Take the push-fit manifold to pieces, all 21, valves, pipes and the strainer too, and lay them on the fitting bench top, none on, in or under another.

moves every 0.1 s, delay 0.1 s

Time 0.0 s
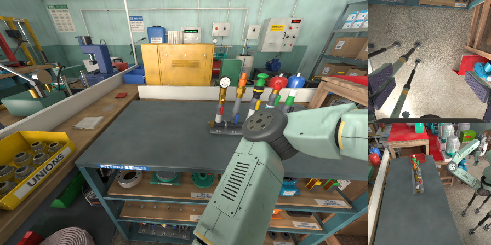C532 R577563238500600500600500498120e549545312

hold
R500498500
R500492500e500492500
R500485500e500484500
R500478500e500479500
R500474500e500477499
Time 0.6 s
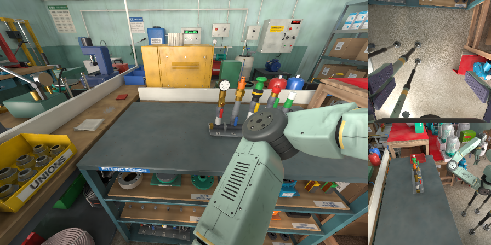C532 R577563238500600500600500498120e548546312

R500475500e500477499
R500479500e500479500
R500480500e500479500
R500479500e500479500
R500479500e500479500
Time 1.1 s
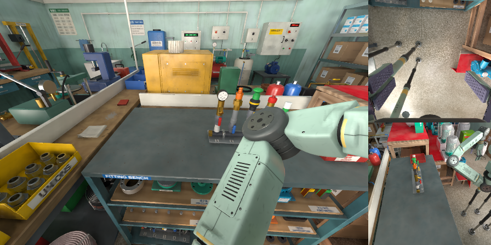C532 R577561238500600500600500498120e548545312

R500480500e500480500
R500481500e500480500
R500484500e500482501
R500490500e500486502
R500495500
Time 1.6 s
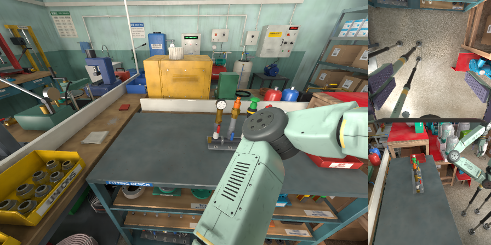C532 R577562238500600500600500498120e548545312

R500499500
hold
hold
hold
B501499500
B506495500
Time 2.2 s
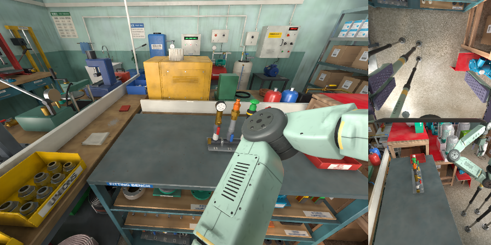C532 R577563238500600500600500498120e548545312

B513487500
B522479500
B529472500
B534467500
B538463500
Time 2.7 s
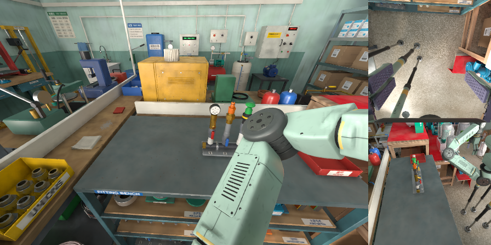C532 R577563238500600500600500498120e547545310

B539463500
B538464500
B535466500
B531470500
B525477500
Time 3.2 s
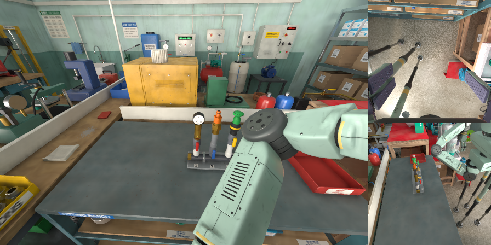C532 R577563238500600500600500498120e547545310

B517484501
B508492501
hold
hold
hold
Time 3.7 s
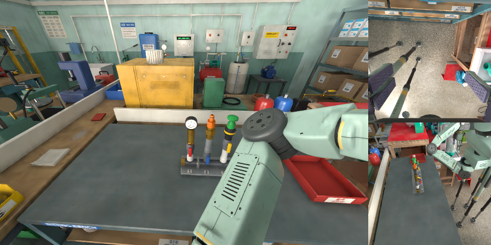C532 R577563238500600500600500498120e549545312

hold
R500500501
R499500505
R499500511e490500507
R499499517e483498511
R497497522e478497513
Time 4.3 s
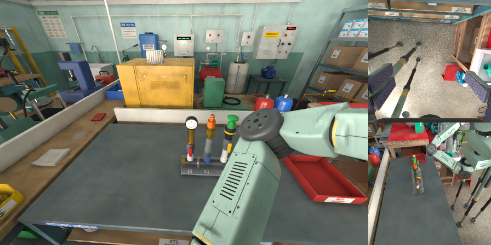C532 R577563241500600500600500498120e546545314

R497496530e470496515
R497495537e463495517
R496495541e459495516
R495496543e456495514
R493496545e454495511
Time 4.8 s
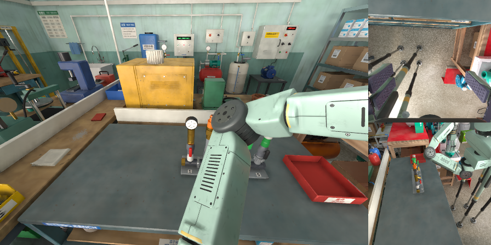C532 R575561258500600500600500498120e529543322

R490494546501500500460e453493508
R486494546501501500460e452493505
R483494545500501500460e451493502
R480496544500500500460e452495499
R478498542501500500468e454496497
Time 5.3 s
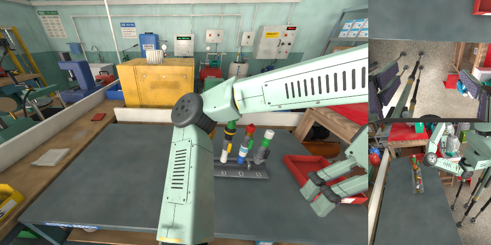C532 R569558283500600499600500497102e503541327

R475497539501501500500e455496494
R472495537e455494490
R466496536e453495487
R463497535e453496484
R461497532501501500500e454496481
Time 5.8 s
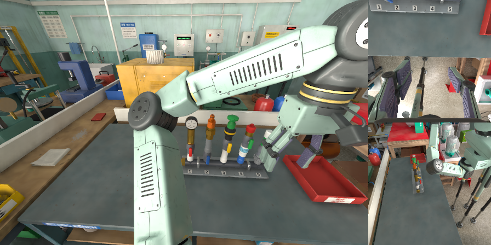C532 R554556305500600499600500496070e477539323

R461497527e459496479
R460497523500501501500e461496476
R460497522e463496474
R458498522e464496473
R457499523e467498472
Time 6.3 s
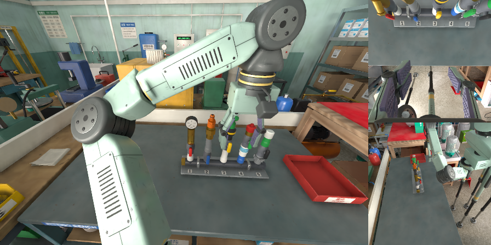C532 R533555320501600499600499494070e454537311

R459500524e472499474
R463501525e479499479
R471501525e486499485
R477501525e492499491
R484500523e498499496
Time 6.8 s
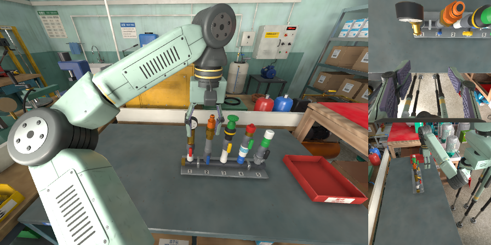C532 R512555333501600499600499494070e440537299

R490500521
R495500517e503499502
R499500512
R500500506
R500500502501500500500
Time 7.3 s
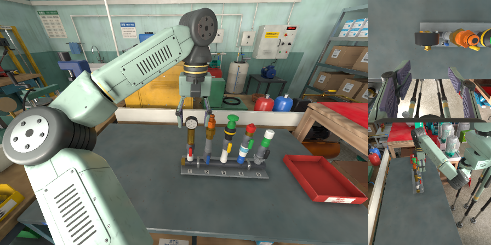C532 R506555343500600499600500494070e440536299

hold
hold
R500500505500500500492
R500501511
R500503515
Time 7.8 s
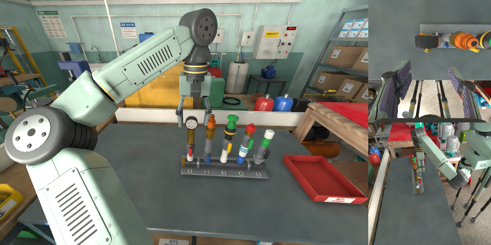C532 R506555345500600500600500494068e441537299

R499504517
R499506518
R499509518
R500512515
R499514510
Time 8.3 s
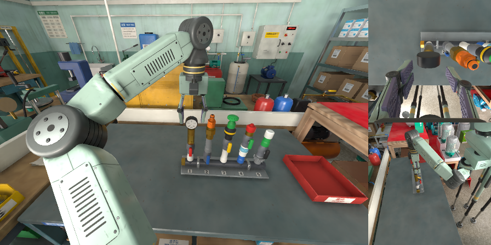C532 R506558354500600499600500494062e444539304

R499516506
R500516504
R501513503e496504499
R500510501
R500505500
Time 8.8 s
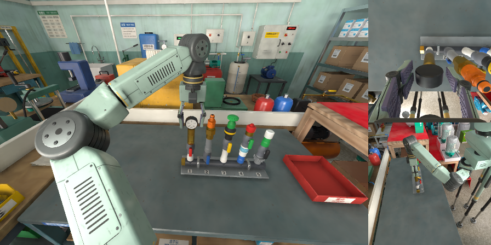C532 R506566357500600500600500494062e442542305

hold
R500500500
hold
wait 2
R499500500500501500472
R498500500
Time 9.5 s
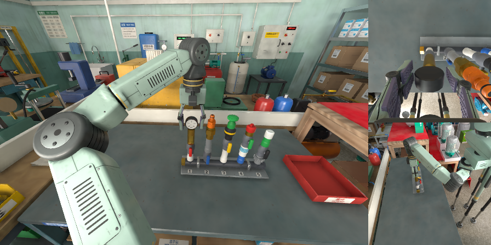C532 R506567357500600500600500494062e442543305

R498500499500500500500
hold
R500500500
hold
hold
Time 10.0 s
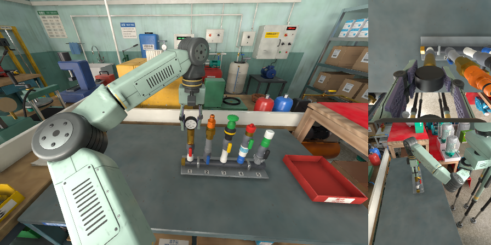C532 R505567357500600500600500494045e442543305

hold
hold
R500499501
R500498501
hold
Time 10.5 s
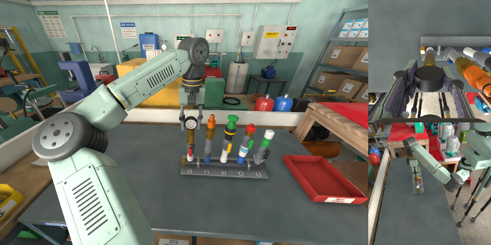C532 R505567357500600499600500493045e442543305

hold
R500497500
R500496500
hold
hold
R500495500
R499494500
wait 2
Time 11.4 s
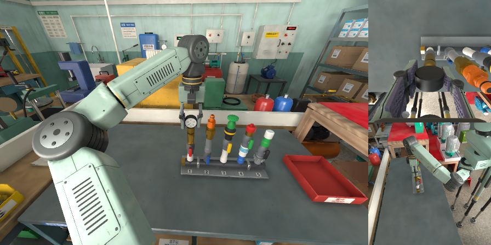C532 R505566357500600500600500494045e442542305

hold
hold
hold
R499500499
hold
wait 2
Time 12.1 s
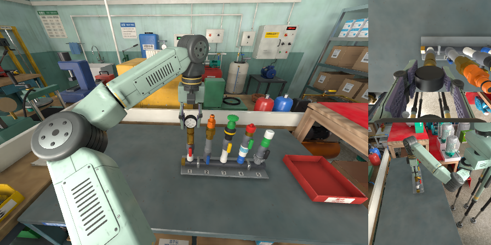C532 R505566357500600500600500494045e442542305

R500499500
R500498500
hold
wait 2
R500494499
R499488499
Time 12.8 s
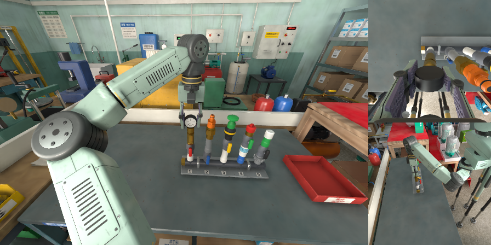C532 R505565357500600500600500494045e442542305

R498482500
R495480502
R484488506e499493494
R471497509
R461503511500499500500e485502487
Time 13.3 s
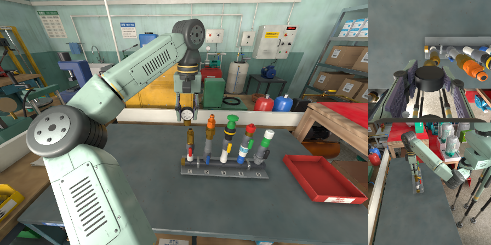C532 R500558359500600500600500494045e443538303

R456507512500498500500
R454510512500496500500
R454513513500495500500
R456516512500493501500e487509488
R458518511501492501500
